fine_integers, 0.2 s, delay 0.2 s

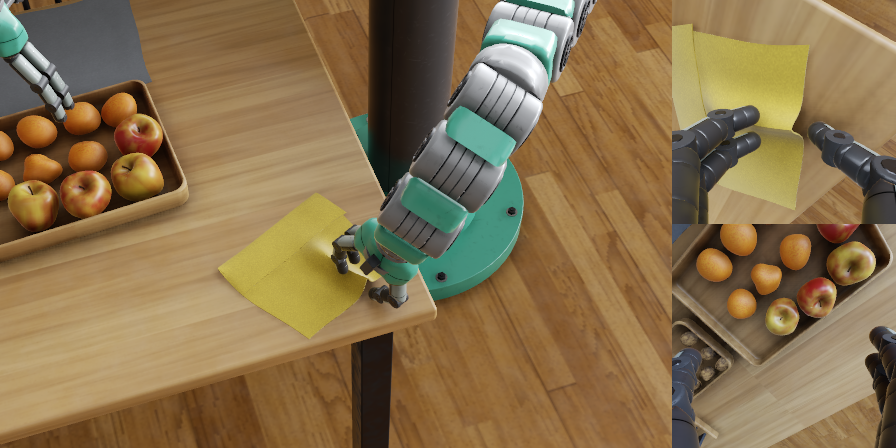R 706 -433 234, 0 0 -100, 9 100 0, 126, tips 0 -75 146, 12 74 147, -12 74 147. L 762 41 27, -23 -33 -91, 52 75 -41, 36, tips 0 27 145, 12 -27 146, -12 -26 147. Camera 1632 198 1259, -61 -13 -78, -19 98 -2
70576,-43334,23350,-1352,-31385,0,12610,0,-7488,14559,1152,7362,14674,-1151,7362,14674,76176,4099,2706,-8864,-28216,6007,3645,0,2728,14500,1151,-2664,14631,-1152,-2592,14661

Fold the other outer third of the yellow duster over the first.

70584,-43332,23349,-1351,-31384,0,12610,0,-7487,14559,1152,7360,14675,-1151,7360,14675,75830,3461,2471,-8848,-28227,5927,2771,0,2331,14501,1152,-2264,14631,-1151,-2091,14661
